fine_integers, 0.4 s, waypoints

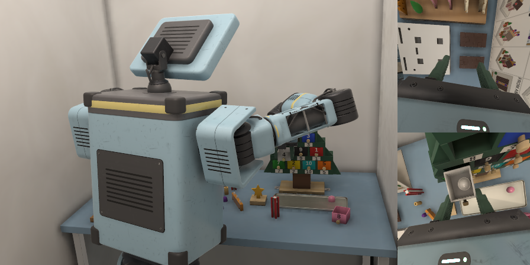R 530 -155 182, 43 14 -89, 30 -96 0, 49. L 346 234 192, -5 31 -95, 99 14 -1, 62. Base. Camera -931 -794 765, 78 55 -28, 56 -83 -8
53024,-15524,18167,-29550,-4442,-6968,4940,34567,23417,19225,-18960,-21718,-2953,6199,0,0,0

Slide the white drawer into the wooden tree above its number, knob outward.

53289,-15690,18067,-29551,-4440,-6972,4450,34564,23418,19213,-18960,-21716,-2950,6199,-2,4,-4
